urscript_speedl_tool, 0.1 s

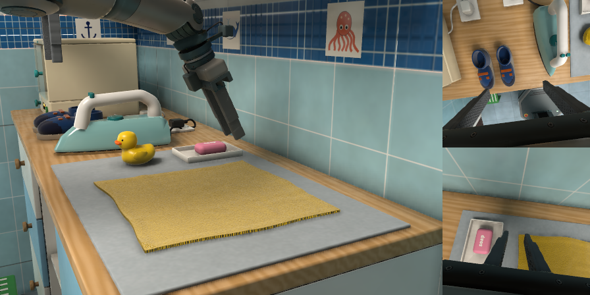R 24 213 991, 39 90 18, 43 0 -90, 38. L -443 66 1248, 0 100 0, 45 0 -89, 128. Camera 287, 0 25 97, 100 1 0

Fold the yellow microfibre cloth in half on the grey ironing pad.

speedl(in_tool([0.012, 0.094, 0.032, 0.00, 0.13, 0.00]), a=5) # right
rq_move(179) # right
speedl(in_tool([-0.001, 0.003, -0.001, 0.00, 0.00, 0.00]), a=5) # left
rq_move(0) # left
